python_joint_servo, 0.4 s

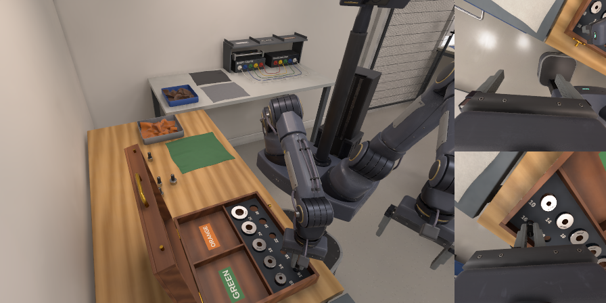R joints -45 71 1 57 -16 67 23, 464 206 52, 1 1 -100, 50 -87 0, 13. L joints 20 -1 0 101 -20 74 -15, 346 397 224, 0 0 -100, 0 -100 0, 110. Torso joints 485. Base. Camera 917 352 772, -57 -56 -60, -71 70 2
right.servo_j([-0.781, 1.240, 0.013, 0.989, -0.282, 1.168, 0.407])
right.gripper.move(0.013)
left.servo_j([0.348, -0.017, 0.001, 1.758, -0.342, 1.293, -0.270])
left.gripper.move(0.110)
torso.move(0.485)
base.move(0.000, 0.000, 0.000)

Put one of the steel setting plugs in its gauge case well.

right.servo_j([-0.778, 1.250, 0.012, 0.990, -0.282, 1.162, 0.407])
right.gripper.move(0.000)
